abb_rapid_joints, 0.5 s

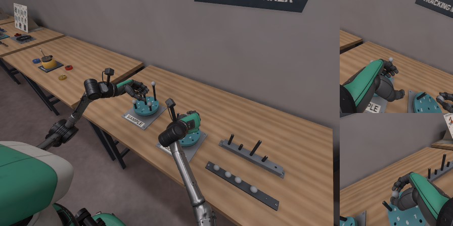R joints 103 48 -68 107 -138 69 -59, 692 -114 150, 54 61 -59, 75 -66 0, 17, tips 15 31 124, 24 61 125, 6 65 125, -10 43 56, -22 42 51. L joints 81 31 -30 109 39 -85 94, 657 93 199, 42 -69 -58, -85 -52 1, 52, tips 15 -14 125, 21 -80 126, 4 -81 125, -12 -81 122, -27 -83 109. Torso joints 112. Base. Camera 273 -346 652, 56 43 -71, 59 -81 -3
T_ROB_R: MoveAbsJ [102.5,47.8,-68.0,106.8,-137.5,69.0,-59.1], vmax, fine, tool0;
T_ROB_R: g_MoveTo 17.3;
T_ROB_R: Set_thumb [15.0,30.8,124.1];
T_ROB_R: Set_index [23.9,61.4,124.9];
T_ROB_R: Set_middle [5.7,64.7,125.0];
T_ROB_R: Set_ring [-10.1,43.2,55.9];
T_ROB_R: Set_little [-21.9,41.9,50.9];
T_ROB_L: MoveAbsJ [80.6,31.1,-30.1,108.8,38.8,-84.9,94.1], vmax, fine, tool0;
T_ROB_L: g_MoveTo 51.6;
T_ROB_L: Set_thumb [15.0,-13.8,124.6];
T_ROB_L: Set_index [20.9,-80.2,125.5];
T_ROB_L: Set_middle [4.1,-80.6,125.1];
T_ROB_L: Set_ring [-12.4,-80.8,121.6];
T_ROB_L: Set_little [-27.0,-83.2,108.8];
Set_torso [112.3];
Set_base [0.0,0.0,0.0];

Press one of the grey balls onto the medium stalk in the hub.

T_ROB_R: MoveAbsJ [103.7,38.8,-69.6,102.2,-141.7,71.8,-55.9], vmax, fine, tool0;
T_ROB_R: g_MoveTo 2.8;
T_ROB_R: Set_thumb [15.2,39.0,122.3];
T_ROB_R: Set_index [23.6,59.1,124.2];
T_ROB_R: Set_middle [5.6,60.0,123.3];
T_ROB_R: Set_ring [-10.3,43.5,55.7];
T_ROB_R: Set_little [-21.4,41.6,51.2];
T_ROB_L: g_MoveTo 51.7;
T_ROB_L: Set_thumb [15.1,-13.5,124.6];
T_ROB_L: Set_index [20.9,-80.1,126.0];
T_ROB_L: Set_middle [4.1,-79.9,125.8];
T_ROB_L: Set_ring [-12.4,-81.2,121.6];
Set_base [-0.2,0.0,0.0];
